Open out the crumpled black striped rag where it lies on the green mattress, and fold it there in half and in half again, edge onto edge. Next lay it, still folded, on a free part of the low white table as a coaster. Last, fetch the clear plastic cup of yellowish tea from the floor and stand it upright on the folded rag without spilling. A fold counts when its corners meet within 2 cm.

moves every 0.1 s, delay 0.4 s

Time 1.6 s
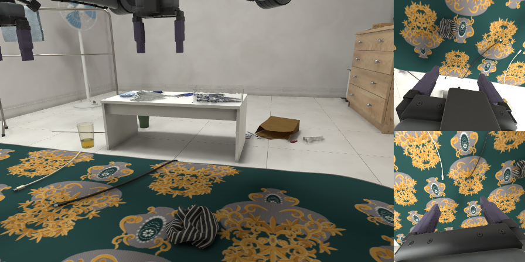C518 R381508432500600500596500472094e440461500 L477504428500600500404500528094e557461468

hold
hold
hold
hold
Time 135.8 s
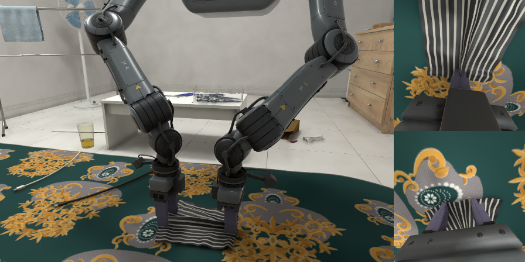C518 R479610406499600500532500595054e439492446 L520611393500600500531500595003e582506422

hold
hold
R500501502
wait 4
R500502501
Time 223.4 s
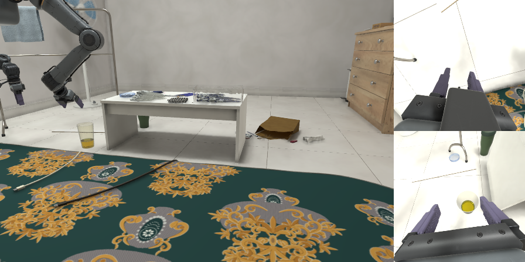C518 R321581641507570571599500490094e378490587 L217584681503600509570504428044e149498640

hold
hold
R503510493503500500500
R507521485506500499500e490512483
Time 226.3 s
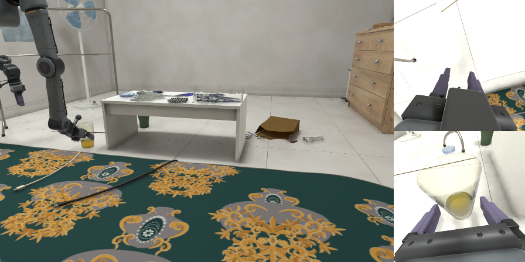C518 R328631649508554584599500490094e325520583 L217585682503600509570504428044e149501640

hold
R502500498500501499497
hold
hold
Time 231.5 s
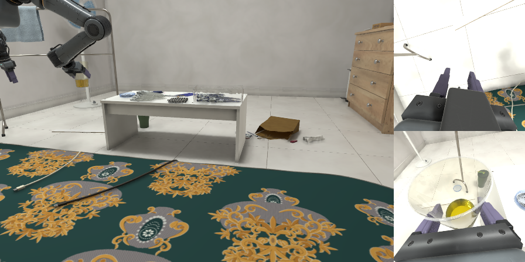C518 R330539663509554583599499489083e389477579 L213548683507597525576511436044e136475659

B501493499
B503485497
B504477495
R506499500500500500500 B505469494
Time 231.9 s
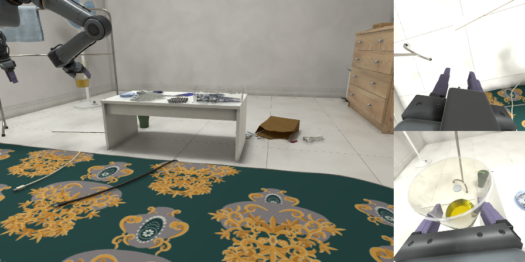C518 R330539663509554583599499489083e389477579 L213548683507597525576511436044e136475659

B507462493
B508456492
B509450491
B509445490
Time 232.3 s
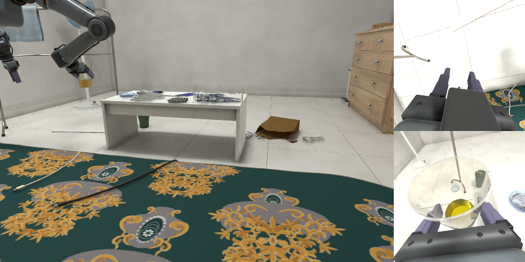C518 R337539661510554583599500488083e395477577 L221548682507597525575511435044e142475659

B510440489
B511437488
B511434488
R501499500 B511432487
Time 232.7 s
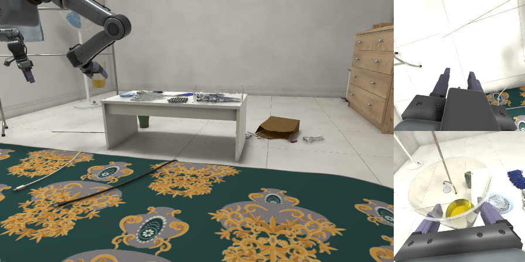C518 R360539657512554583599500486083e414477571 L244548681508597524574511433044e163475660

B511431487
B512432487
B512432487
B511434488
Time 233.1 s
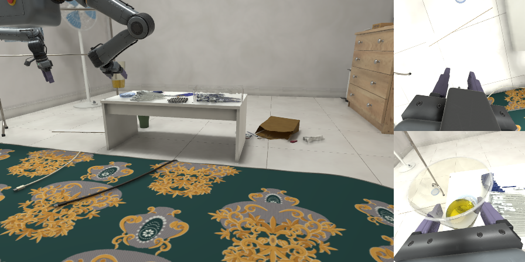C518 R392539649515554583598500482083e441477562 L277548677509597524571511430044e194475659

B510437488
B510440489
B509445490
B509450491
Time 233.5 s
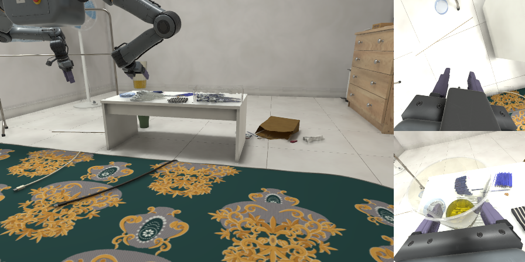C518 R425539640519554582598500478083e471477551 L311548673510597524568511428044e227475658

B508456491
B507462492
B505469494
R497500500 B504477496
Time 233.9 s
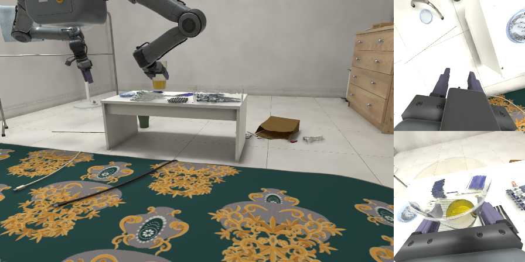C518 R453539631521554581597500475083e496477540 L340548667511597523566511425044e257475656

B503485497
B501492499
hold
hold
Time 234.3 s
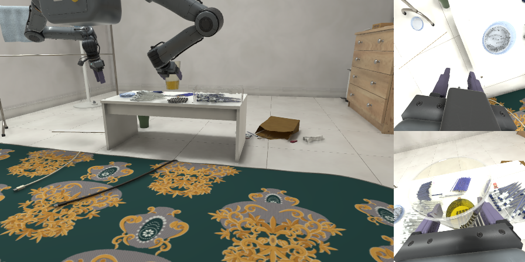C518 R470539625523554581596500473083e512477532 L358548664511597523564511424044e276475654

hold
hold
hold
R509503498
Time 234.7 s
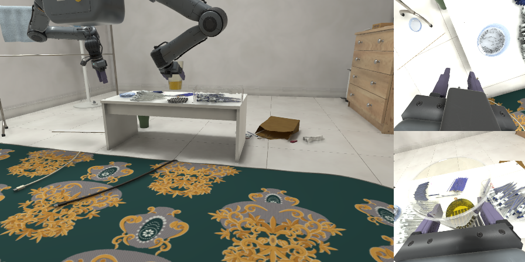C518 R472539624523554581596500473083e516477531 L361548663511597523564511424044e280475653

R514509496
R512514496
R508518498
R503520499
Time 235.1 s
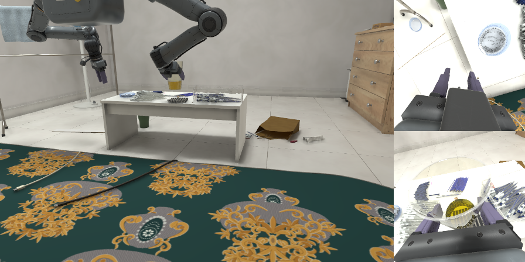C518 R472539624523554581596500473083e516477531 L360548663511597523564511424044e280475653

R500520500
R500519500
R500515500
R500508499
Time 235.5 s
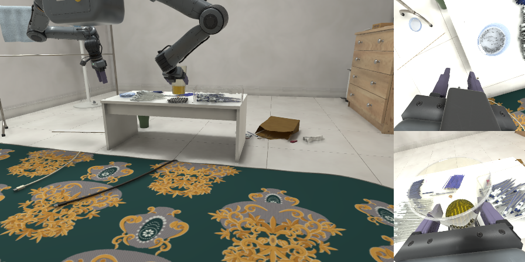C518 R477546622523554581596500472083e517475529 L360548663511597523564511424044e280475653

R501502499
R501500500
hold
hold
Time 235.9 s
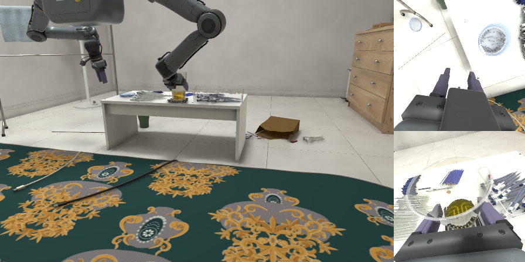C518 R477554623523554581596500473083e515479531 L360548663511597523564511424044e280475653

hold
hold
R499499500
hold
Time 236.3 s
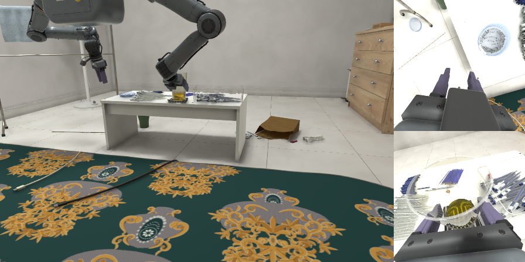C518 R477554622523554581596500473083e515479531 L360548663511597523564511424044e280475653

hold
hold
R500501500
R500503500
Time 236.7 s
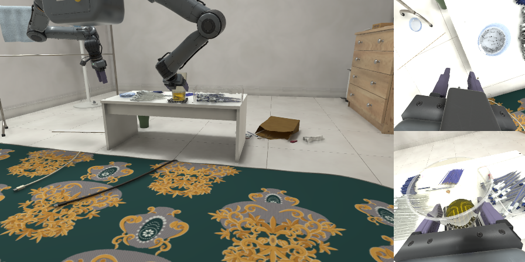C518 R477554622523554581596500472083e515479531 L360548663511597523564511424044e280475653

hold
R499501500
hold
hold
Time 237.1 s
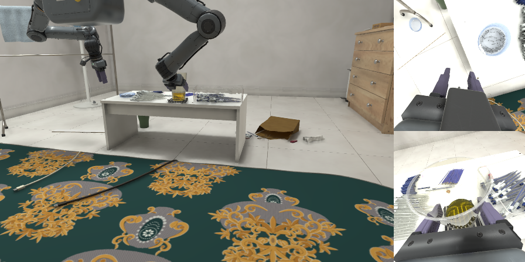C518 R477554622523554581596500472083e515479531 L360548663511597523564511424044e280475653

R500500500500500500500
hold
hold
hold
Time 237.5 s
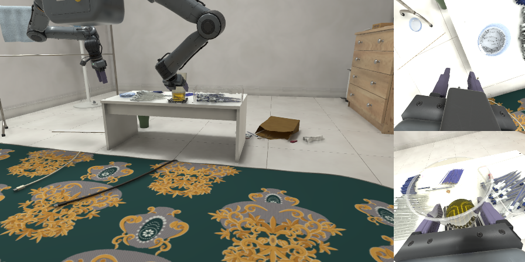C518 R477554622523554581596500472083e515479531 L360548663511597523564511424044e280475653

R500500500
hold
hold
hold
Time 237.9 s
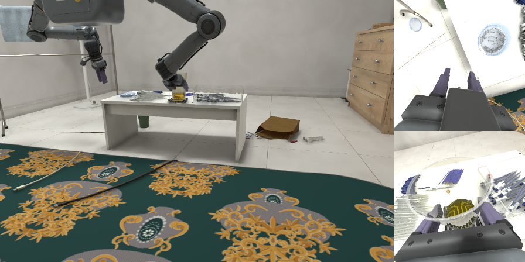C518 R477554622523554581596500472083e515479531 L360548663511597523564511424044e280475653

R500500500500500500511
R499501501
R498502499499500500500
R496500491
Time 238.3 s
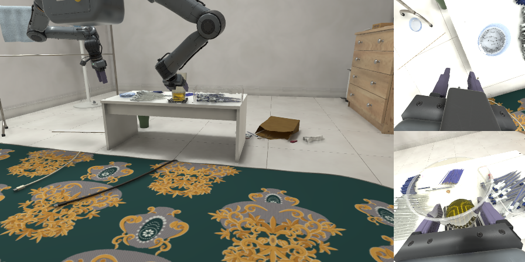C518 R477554622523554581596500472083e515479531 L360548663511597523564511424044e280475653

R494497482
R493495475
R493493472
R493491472
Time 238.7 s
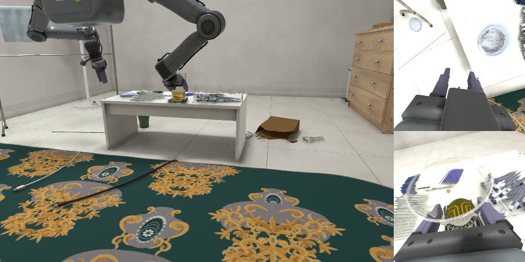C518 R476554622524554580596499472084e515480531 L360548663511597523564511424044e280475653

R492489473
R492484470
R491481468
R492483472e498491481
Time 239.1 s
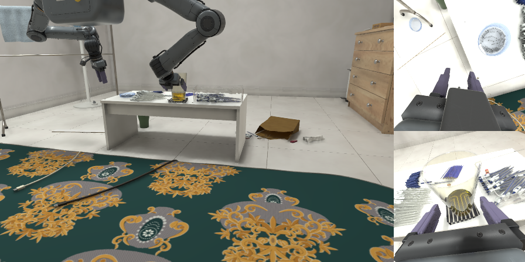C518 R473552611523555580596500472094e514478526 L360548663511597523564511424044e280475653

R494487480e497493483
R498493490e498496490
hold
R500500502
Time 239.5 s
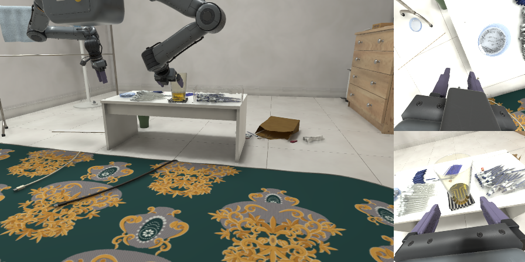C518 R469545598523555580596500473094e514475518 L360548663511597523564511424044e280475653

hold
hold
hold
hold
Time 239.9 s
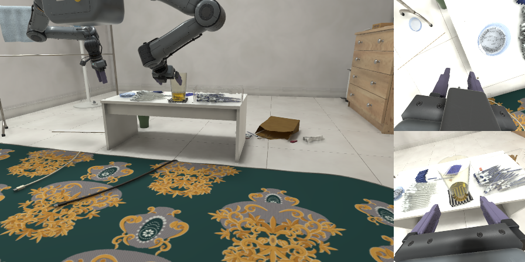C518 R468542594523555580596499472094e513473514 L360548663511597523564511424044e280475653

hold
hold
hold
hold
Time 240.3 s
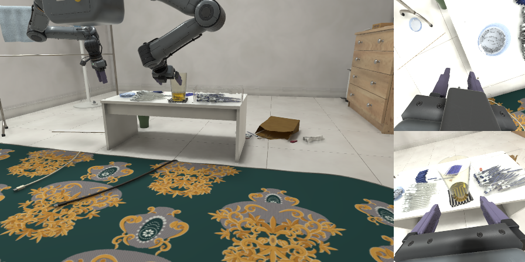C518 R468542594523555580596499472094e513473514 L360548663511597523564511424044e280475653

hold
hold
hold
hold
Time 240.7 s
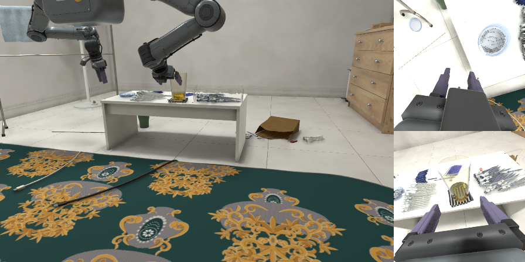C518 R468542594523555580596499472094e513473514 L360548663511597523564511424044e280475653

hold
hold
hold
hold
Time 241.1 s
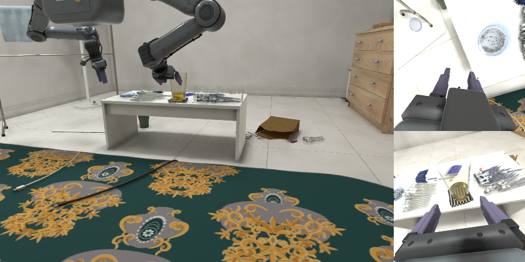C518 R468542594523555580596499472094e513473514 L360548663511597523564511424044e280475653

done
